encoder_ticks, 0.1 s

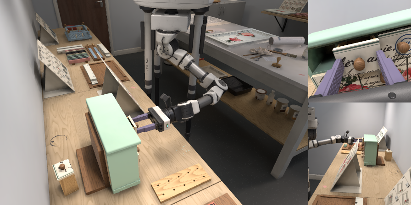R joints -79 61 88 110 54 25 61, 805 -13 191, 63 -77 -1, -77 -63 0, 56. Torso joints 683. Base. Camera 1406 208 718, -81 -20 -55, -24 97 0
1152,2741,3051,3305,2664,2335,2743,56,683,0,0,2048

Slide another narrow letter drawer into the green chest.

1172,2746,3050,3297,2668,2322,2737,56,683,0,0,2048
